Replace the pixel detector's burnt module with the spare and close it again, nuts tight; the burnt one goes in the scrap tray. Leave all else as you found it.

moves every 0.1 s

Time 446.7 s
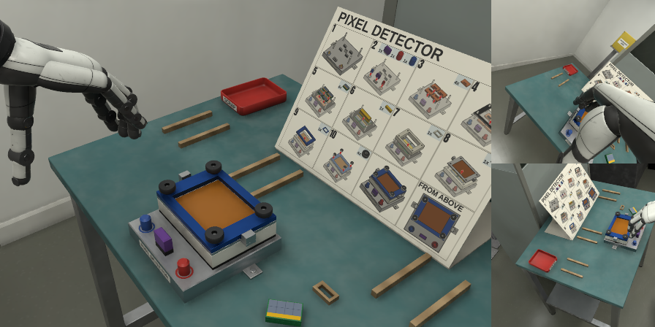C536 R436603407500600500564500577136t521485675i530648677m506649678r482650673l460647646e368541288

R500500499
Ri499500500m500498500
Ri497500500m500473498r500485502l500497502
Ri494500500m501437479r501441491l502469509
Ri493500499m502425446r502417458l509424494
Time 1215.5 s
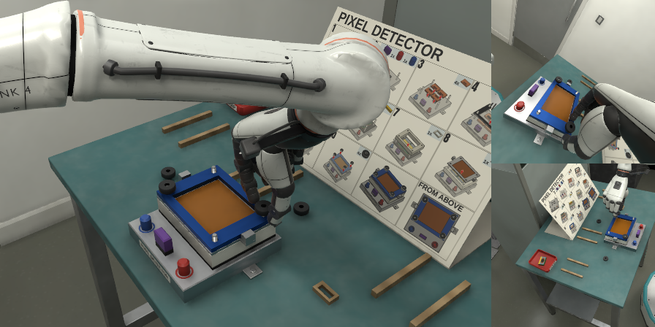C536 R505627401501600500449501586020t521537676i522596678m509561605r486557593l469556585e430546342

Rt500504500i500494499
Rt500504500i500494499
Rt500503500i500495500
Rt500503500i500501500
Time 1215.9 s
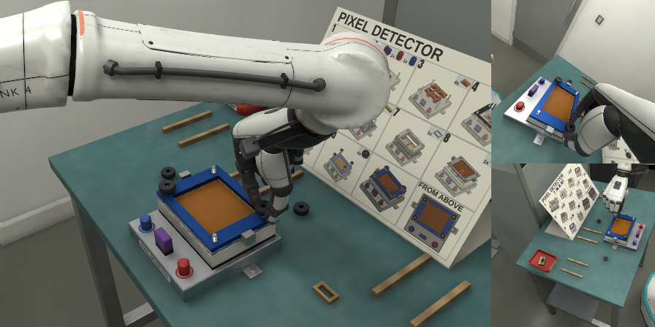C536 R505627401501600500449501586012t522542676i522590679m509561605r486557593l469556585e430546342

Rt500504500i500501500
hold
Rt500504500
Rt499500500i500497499
Rt500504499i501493498m500500498r500500498l501500498
Rt500507498i501490498m500499495r500500496l501501496
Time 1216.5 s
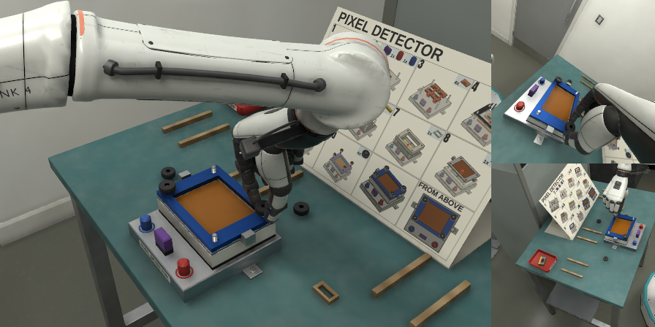C536 R505627401501600500449501586009t522545677i522590678m509562605r486557593l470556584e430546342

R499500499500502500500t501509498i501490498r500500496
R499500499500508500500m500500495r500500496l501501496
R500499500500516500500m500500495r500500496l501501497
R500500500501524500500i501491497m500500496r500500496l501501497
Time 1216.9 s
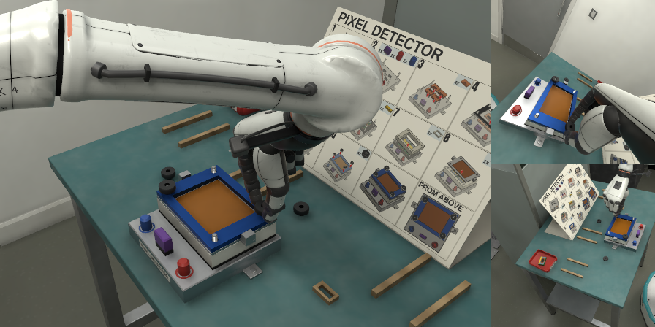C536 R505627401500600499460501592008t521546676i522589678m509561598r486557587l470557579e427544341

R500500500501530499500t501509497m500500496r499501496l500501497
R499500499500532499500m500500496r499501496l500500497
R499500499500532499500m500500496r500501496l500501497
R500500500501532498500t502509498i501491498m500501496r500501497l500501497
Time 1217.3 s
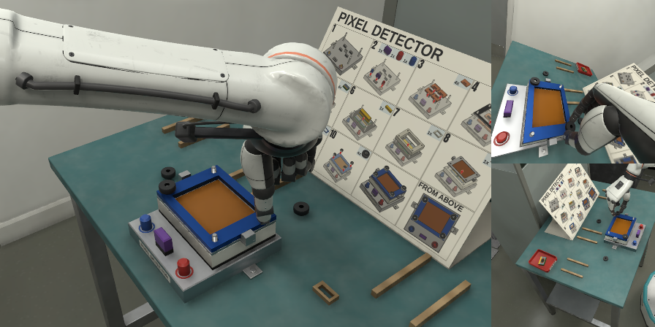C536 R505627402499600499500501600007t521546676i522589678m510561593r486558583l470558575e414541337

R500499500501532498500
R499499499500531498500m500502498r499502498l500501498
R499500499500530498500
R499500499500527498500
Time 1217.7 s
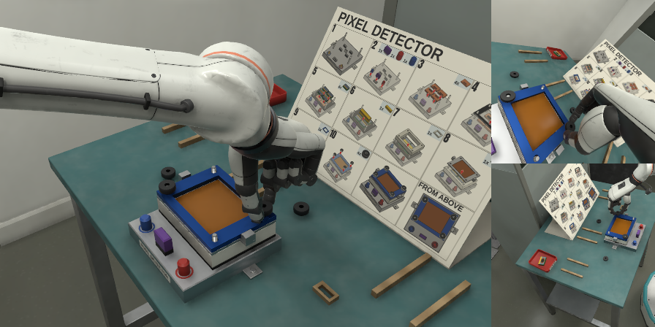C536 R505627402499600499546501589008t522547676i522589678m510563590r486559580l469559572e400540332

R499500499500524499500r500502499
R500500499500522499500
R500500499499522499500
R499499500499522499500
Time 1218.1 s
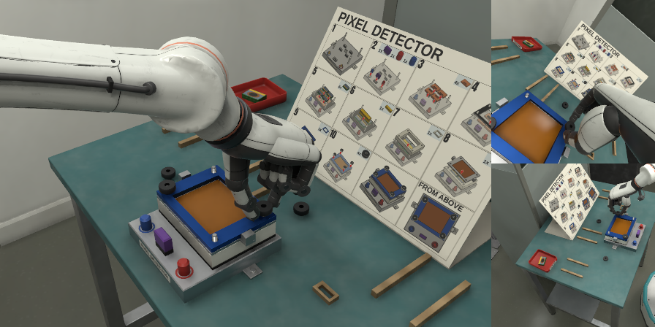C536 R505627402499600500578501562008t522547676i522589678m510564589r486561579l469560572e394540329

R499500500499521499500
R500500500500522499500
R500500500500522500500
R499500499499524500500
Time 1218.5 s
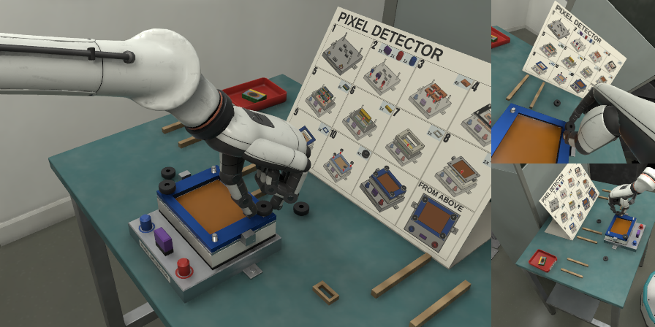C536 R505627402500600501594500533008t522547676i522589678m510564589r486561579l469560572e393540327

R500500499499526500500
R500500499499529500500
R500500499499531500500
R499500499499531500500
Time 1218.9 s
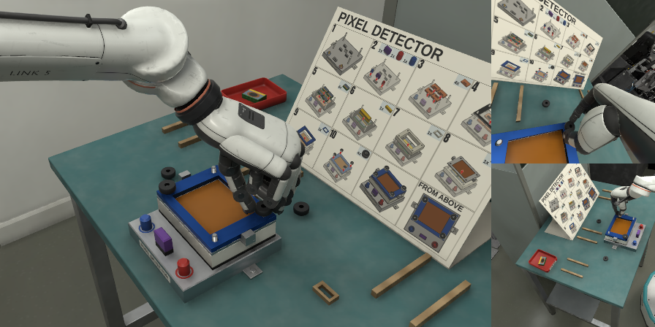C536 R505627402500600501600500497008t522547676i522589678m510564589r486561579l469560572e398540330

R499500499499531500500
R500500499499532501500
R500500499499531501500
R500501499499531501500
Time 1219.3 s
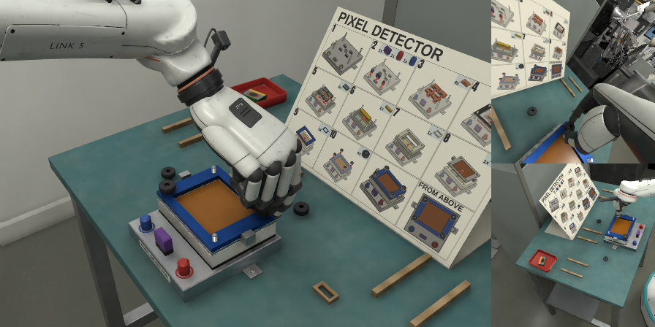C536 R505627402501600501587500450008t523546676i522589678m510564589r486561579l469560572e407540339

R500501499499531501500
R500501499499532501500
R500501499500531502500
R500501499500528502500
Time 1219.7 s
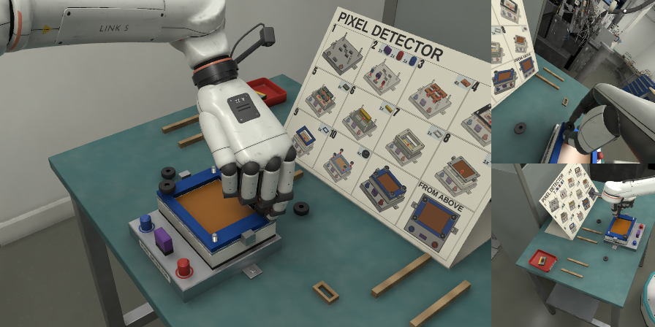C536 R505627402502600501553500415009t523546676i522588678m510564589r486561579l469560572e417543351

R500501499500522501500
R500501498499514501500
R500501498500506502500
R500501498500501501500
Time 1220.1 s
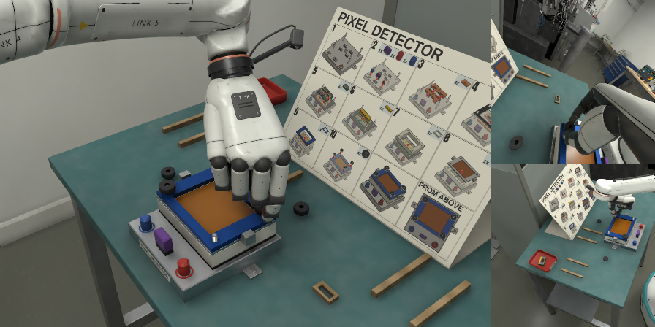C536 R505627402501600501526500403009t522546676i522588678m510564589r486561579l469560572e422546357

hold
hold
hold
R500499499500500500500
hold
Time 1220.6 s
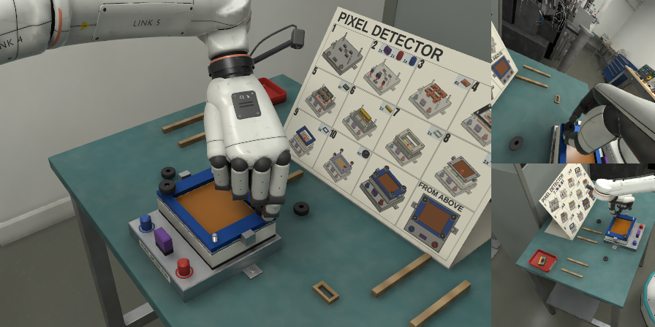C536 R506627402501600500526500403009t522546676i522588678m510564589r486561579l469560572e422546357

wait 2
Rt500506498i501495499
Rt500502500i500499500
Rt500499500i500501500
Rt500499500i500501500
Rt501498500i500502500
Rt500498500i499503500
Rt500493500i499506500m500500503r500499502l500499502
Rm499500506r500497508l501496504
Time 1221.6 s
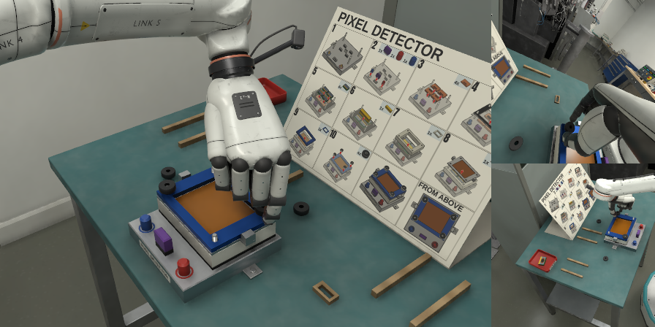C536 R506627402501600500526500403016t521541677i521593678m510564590r486561579l469559572e422546357

Ri500503500m499499505r500498506l500498506
Rm499499509r500496506l502497506
R499499499500498500500m500500506r500499507l501499507
R499497499500491501500m500501505
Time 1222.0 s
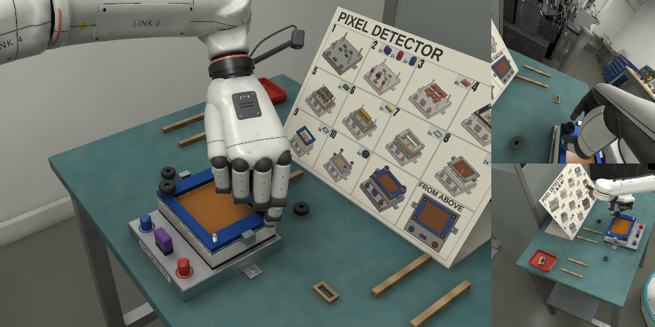C536 R506627402501600500527500404022t521536677i521597678m509562600r486556589l470555581e422546357

R499495499500483501500m500500503r500501505
R499496498500469500500m500500503l500500502
R499498499500456500500m500500503
R499498499501450499500m500500503
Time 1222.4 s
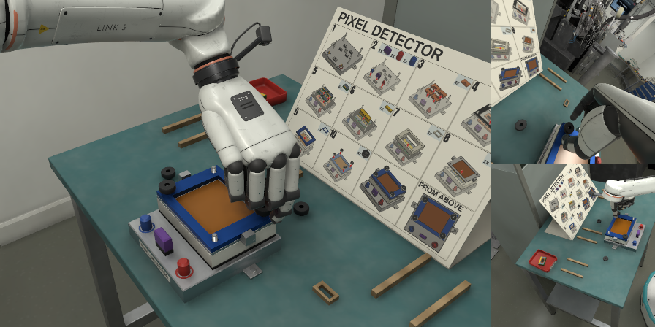C536 R505626402499600499567500426022t521536677i521597678m509562603r486557594l470555584e413542347

R499498499501451499500
R499498499501453499500
R499498499501456499500
R499498499502461499500
